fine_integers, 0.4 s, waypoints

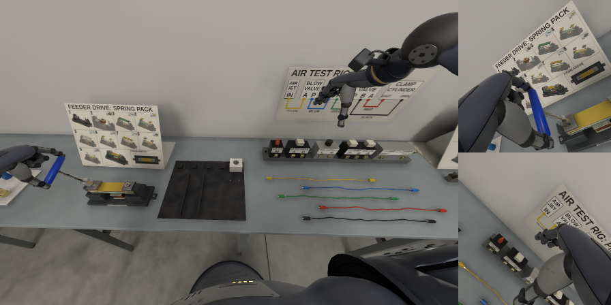R 468 -380 357, 0 0 -100, 100 0 0, 96, tips 15 -12 123, 21 106 124, 4 106 125, -13 107 122, -28 104 102. L 486 462 240, 24 -3 -97, -96 12 -24, 58, tips 15 3 125, 15 -95 125, 7 -45 63, -10 -43 56, -22 -42 51. Base. Camera 128 -14 619, 65 -12 -75, -18 -98 0
46776,-38017,35725,-22199,-22217,26,9600,1497,-1206,12306,2111,10565,12424,395,10633,12532,-1254,10668,12163,-2814,10436,10223,48583,46246,23975,-19624,22277,-2802,5803,1479,278,12462,1464,-9544,12547,652,-4506,6296,-1020,-4289,5603,-2200,-4202,5062,0,0,0

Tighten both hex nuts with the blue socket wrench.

46747,-38041,35727,-22201,-22221,23,9600,1492,-1200,12307,2112,10562,12425,393,10631,12533,-1256,10666,12164,-2816,10434,10224,48452,45939,23445,-19717,22186,-2790,4285,1596,-4012,12171,1820,-5186,12141,654,-4462,6299,-1056,-4237,5571,-2136,-4156,5097,-1,4,-1
